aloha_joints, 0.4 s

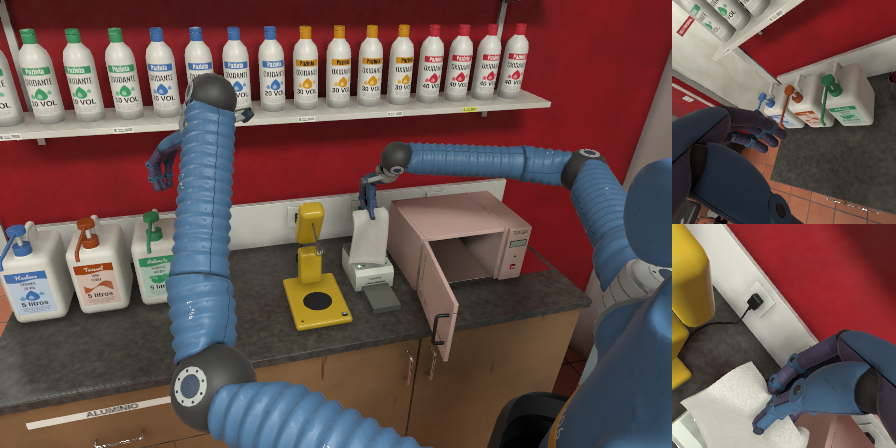R joints 103 76 -102 104 59 -74 67, 706 -608 1127, 0 0 -100, 82 -57 0, 5, tips 15 23 145, 23 44 142, 7 42 143, -10 42 138. L joints 85 3 -45 71 35 -105 42, 873 -70 1377, 0 0 -100, -100 0 0, 116, tips 15 27 139, 23 -111 142, 6 -111 142, -10 -112 137. Torso joints 473. Camera 176 569 1821, 42 -76 -50, -87 -49 3
[1.492, 0.054, -0.777, 1.231, 0.605, -1.825, 0.731, 1.00, 0.015, 0.027, 0.139, 0.023, -0.111, 0.142, 0.006, -0.111, 0.142, -0.010, -0.112, 0.137, 1.800, 1.331, -1.774, 1.810, 1.036, -1.290, 1.168, 0.05, 0.015, 0.023, 0.145, 0.023, 0.044, 0.142, 0.007, 0.042, 0.143, -0.010, 0.042, 0.138, 0.473]

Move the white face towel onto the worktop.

[1.494, 0.052, -0.777, 1.228, 0.605, -1.825, 0.730, 1.00, 0.015, 0.027, 0.139, 0.023, -0.111, 0.142, 0.006, -0.111, 0.142, -0.010, -0.112, 0.137, 1.798, 1.380, -1.728, 2.001, 1.096, -1.237, 1.005, 0.00, 0.015, 0.033, 0.144, 0.021, 0.039, 0.140, 0.006, 0.038, 0.141, -0.010, 0.042, 0.138, 0.472]
